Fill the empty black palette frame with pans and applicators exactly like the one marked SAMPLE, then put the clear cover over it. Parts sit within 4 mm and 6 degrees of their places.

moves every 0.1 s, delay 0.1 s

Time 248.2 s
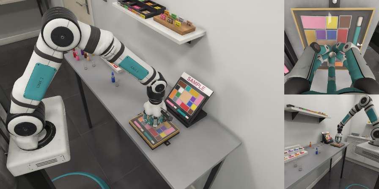C542 R514696414501600502405501530017t500484646i517495645m510515645r491513645l486496646e442565387

Rt500492501i508497501m506507501r495507501l490496501
Ri504498501m503503501r497504501l495498501
Ri500500501m500499501
Rm499499501
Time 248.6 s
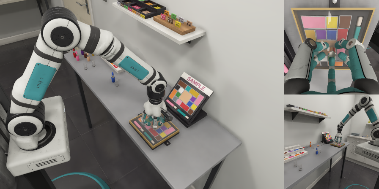C542 R514695414501600502405501530036t500474647i525492647m515521647r485521646l475492647e442565387

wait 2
R499493498
R498485497
R493476492
R487470486t500498500i502499500m501501500r499502500l499499500
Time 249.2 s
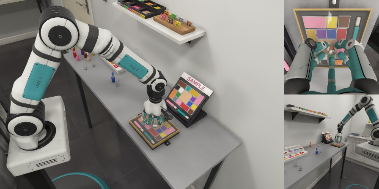C542 R514691414501600502405501530035t500474647i524492647m515521647r485521646l475492647e438562385

R477469477t500495500i505498500m503504500r497504500l495498500
R468470470499500501500t500491500i508497500m505507500r495507500l492497500
R467468468t500489500i510497500m506509500r493509500l490497500
R470467469499500501500t500489500i511496500m507510500r493510500l489496500
